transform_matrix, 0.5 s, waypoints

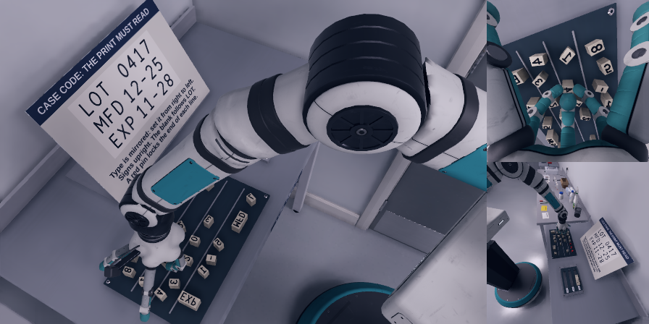R 519 390 30, -1 8 -100, 64 -77 -7, 88, tips 0 -119 127, 112 -36 129, 11 13 147, 13 -17 94, -15 -5 146. Base. Camera 194 454 849, 41 -37 -83, -66 -75 0
matrix: 0.769 0.640 -0.005 0.519 0.638 -0.766 0.083 0.390 0.049 -0.067 -0.997 0.030; gripper: 0.088; thumb: 0.000 -0.119 0.127; index: 0.112 -0.036 0.129; middle: 0.011 0.013 0.147; ring: 0.013 -0.017 0.094; little: -0.015 -0.005 0.146
base: 0.000 0.000 0.000

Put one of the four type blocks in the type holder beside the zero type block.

matrix: 0.763 0.646 -0.006 0.522 0.645 -0.760 0.082 0.384 0.049 -0.067 -0.997 0.062; gripper: 0.074; index: 0.112 -0.037 0.129; middle: 0.005 0.008 0.143; little: -0.009 0.000 0.143
